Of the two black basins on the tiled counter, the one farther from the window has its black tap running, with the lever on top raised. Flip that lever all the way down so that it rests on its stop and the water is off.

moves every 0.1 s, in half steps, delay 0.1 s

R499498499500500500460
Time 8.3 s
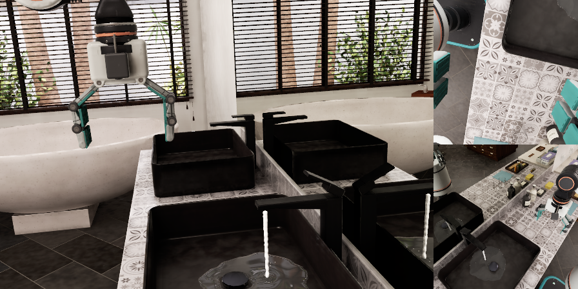C514 R460541424500600500599500512120e357426401

R511498509501500499460
R532496525501500496460
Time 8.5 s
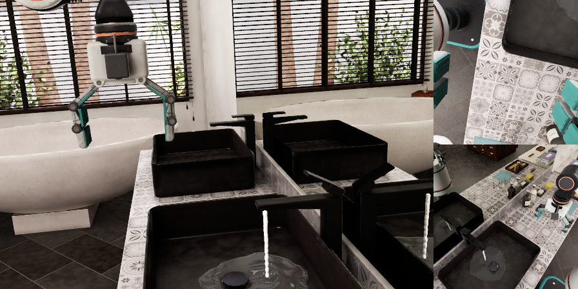C514 R460541424500600500599500512120e357426401

R554496542500500494500
R573496555500500492460
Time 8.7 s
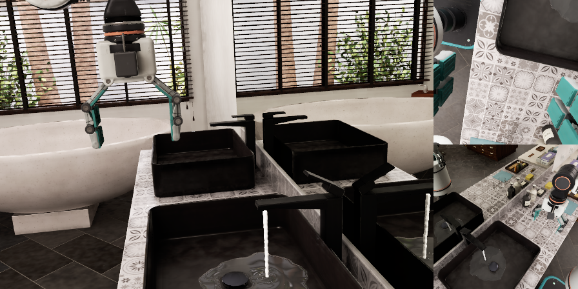C514 R465541428502600500599498512104e360425402

R582496562502500490460
R582496562502500490460
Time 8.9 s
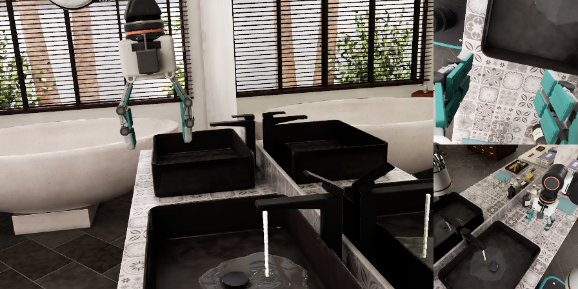C514 R471541433504600500599496512081e367425403

R581496561503500489460
R579498562503500489460
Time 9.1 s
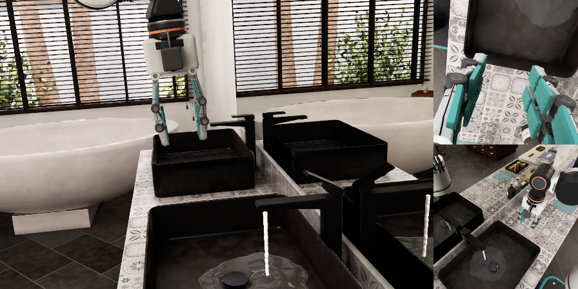C514 R483541442508600500599492512042e375425406

R579500562503500489465
R581500561503500489500
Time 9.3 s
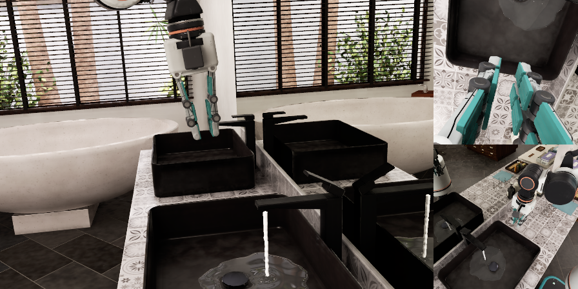C514 R492541449512599501599488512010e383426409

R581502561502498490500
R580504559502500490500
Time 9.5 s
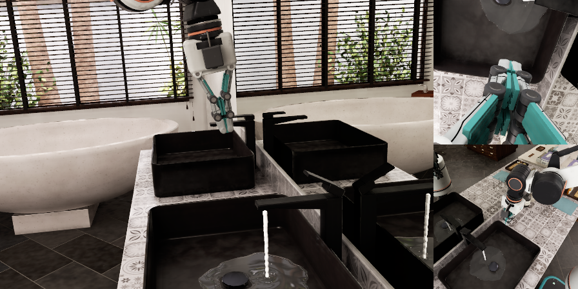C514 R502541456516599502598484512000e391428413

R581508561503500489500
R580510559502500487500
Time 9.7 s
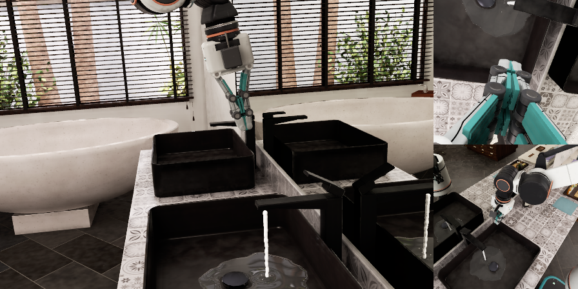C514 R511542464519598502597481512000e398430417

R578514558502500487500
R580518559503500489500
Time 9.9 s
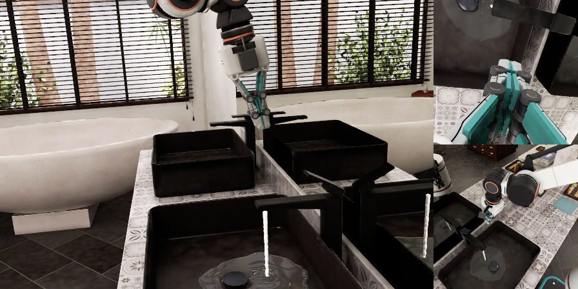C514 R520544471523597502597477512000e405433421

R578524558503500489500
R577530557503498489500
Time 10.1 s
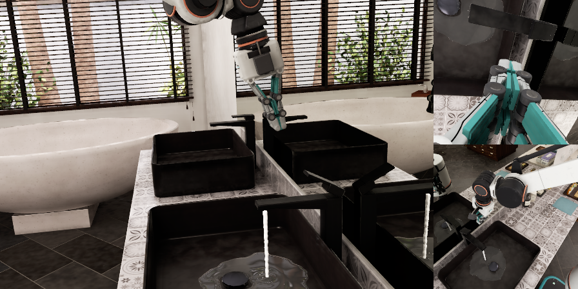C514 R529547478527596503596473512000e412438426

R566534551502498490500
R556536541502500490500
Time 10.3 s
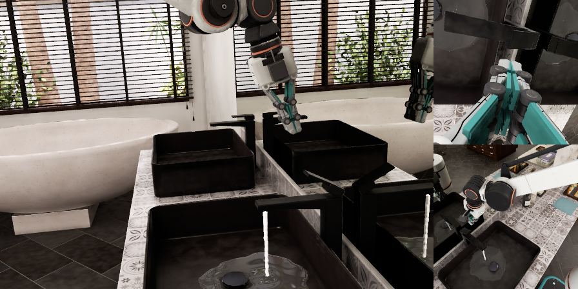C514 R538551484530595504595470512000e419442430

R543530531
R529524519501500496500
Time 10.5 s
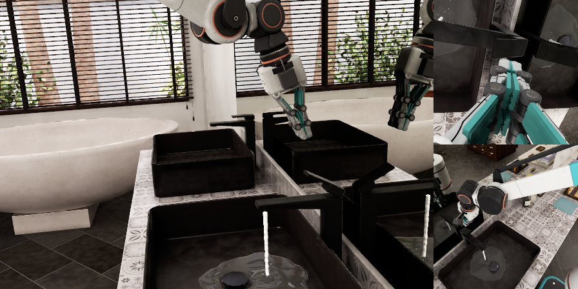C514 R543556489533594504594467512000e425447434

R515514510
R503504503
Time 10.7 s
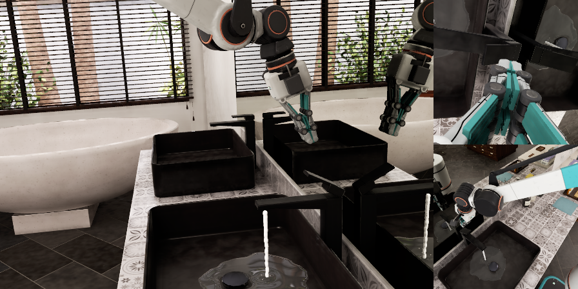C514 R546558491534594504593466512000e428451436

hold
hold
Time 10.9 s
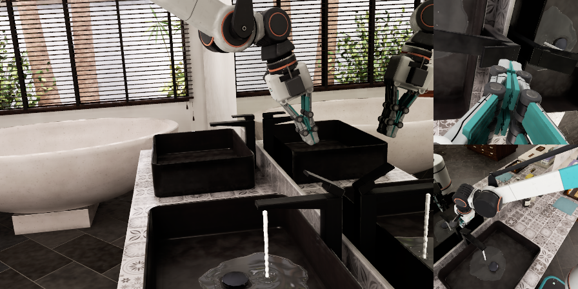C514 R547559492534594504593466512000e429451437

hold
hold
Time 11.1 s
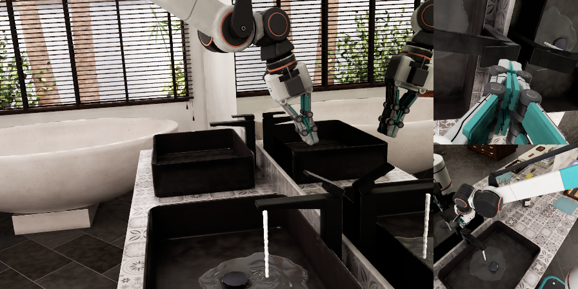C514 R547559492534594504593466512000e429451437

R499496496
R497494494
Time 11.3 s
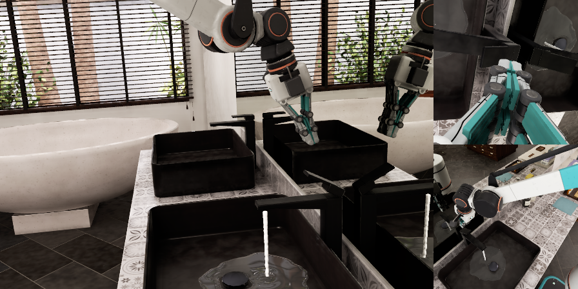C514 R547559492534594504593466512000e429451437

R497492494
hold
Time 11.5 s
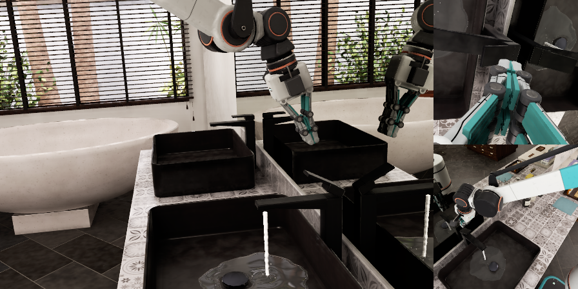C514 R547559491534594504593466512000e429451437

hold
hold
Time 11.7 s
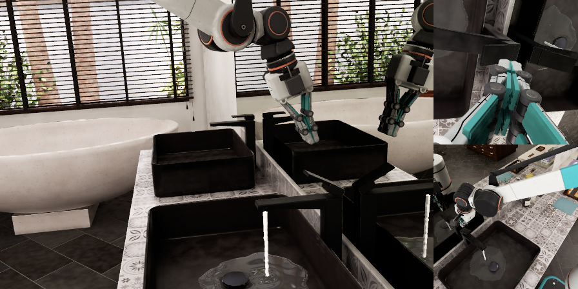C514 R547558491534594504593466512000e429451436

R501514499
R504530499
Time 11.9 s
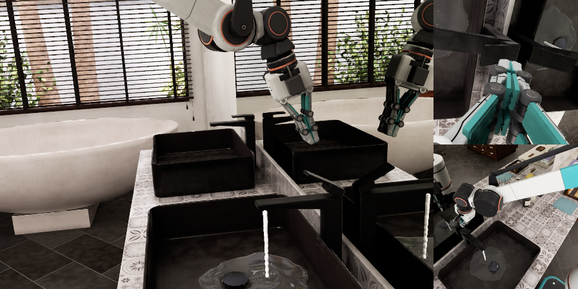C514 R547559491534594504593466512000e429451436

R507542499
R506550497
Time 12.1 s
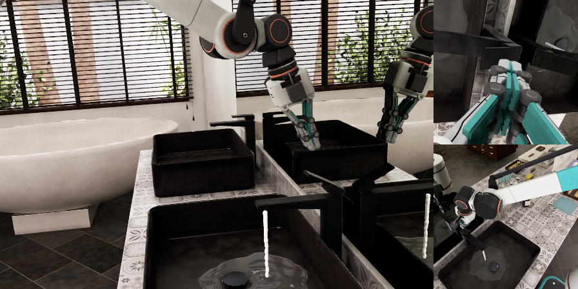C514 R547562491534594504593466512000e430453437

R501552496
R497550497
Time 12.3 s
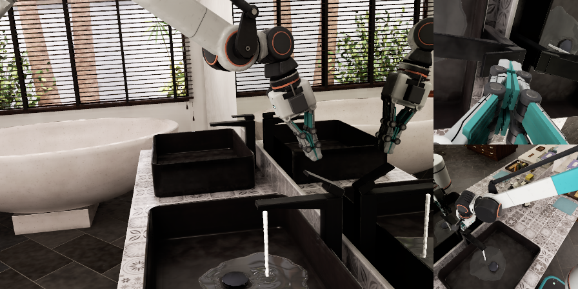C514 R548568491534594504593466512000e433456438

R494542497
R493534498
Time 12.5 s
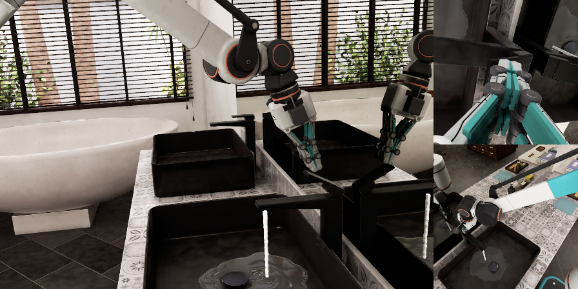C514 R548575491534594504593466512000e435458440

R493528498
R494526497
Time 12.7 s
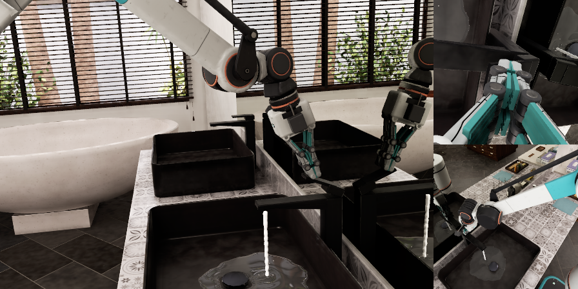C514 R548578491534594504593466512000e436460440

R496524496
R497520497
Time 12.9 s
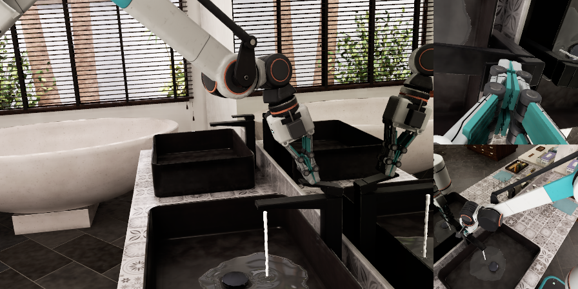C514 R547581491534594504593466512000e437461441

R497516497
R497510497
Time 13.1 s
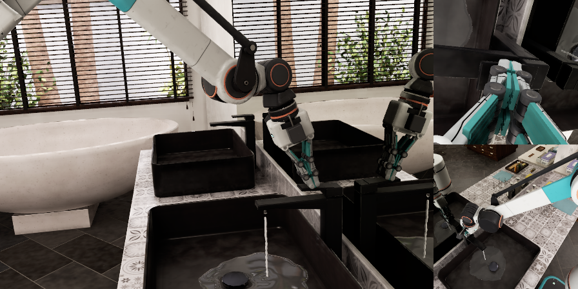C514 R547584491534594504593466512000e438462441

R499504499
R499504499
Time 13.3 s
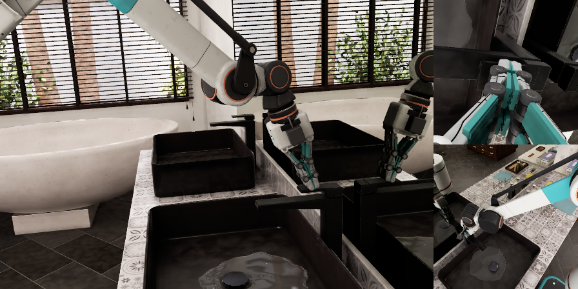C514 R547585491534594504593466512000e439462442

hold
hold
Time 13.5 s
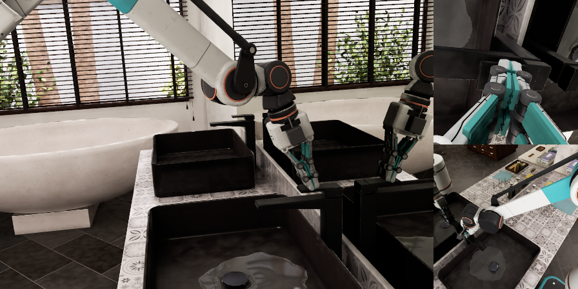C514 R547585491534594504593466512000e439463442

R494480497
R486452494500500500540
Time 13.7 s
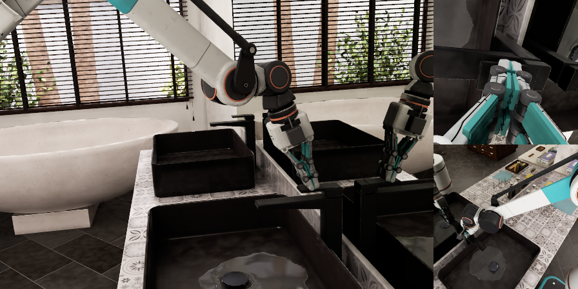C514 R547585491534594504593466512000e439463442

R466424488500500500540
R449408482500500500540
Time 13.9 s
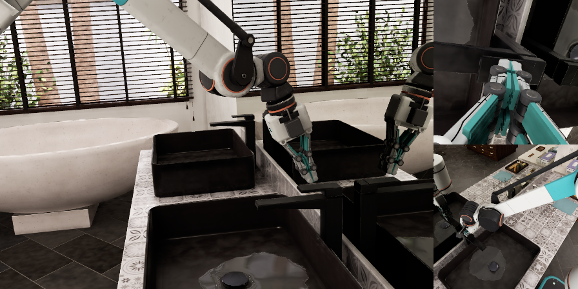C514 R545579491534594504593466512000e436459440

R434410478500500500540
R426422475500500500540
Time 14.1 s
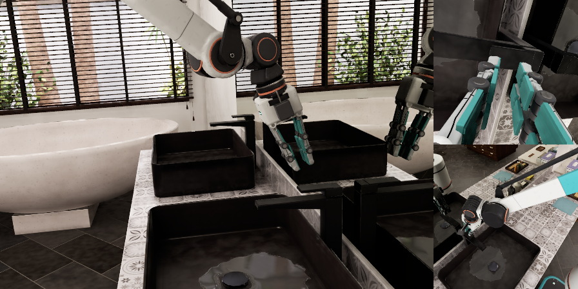C514 R539568489534594504593466512033e429452437

R420430472500500500540
R416440470500500500540
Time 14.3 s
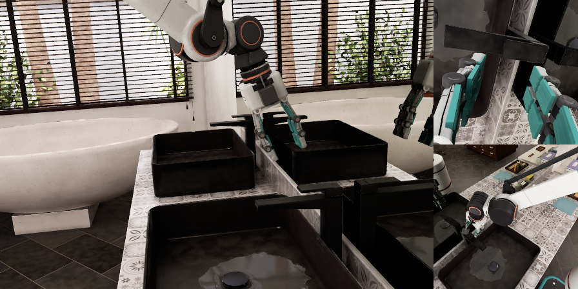C514 R532562487534594504593466512056e421445434

R427454473500500500540
R445468481500500500528
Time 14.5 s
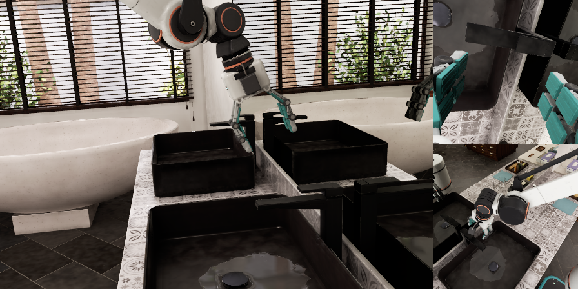C514 R521554483534594504593466512098e412438429

R473484490
R493496496
